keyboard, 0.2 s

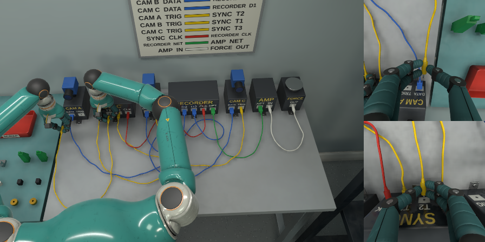R -343 1081 796, -1 100 0, -100 -1 -3, 6, tips 0 -13 145, 12 9 146, -12 9 146. L -508 1043 721, 0 100 0, -100 0 -4, 6, tips 0 12 145, 12 -11 146, -12 -12 146. Base. Camera 1913, -2 81 58, 100 3 0

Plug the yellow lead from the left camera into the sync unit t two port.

R> w2 x6 L> x6
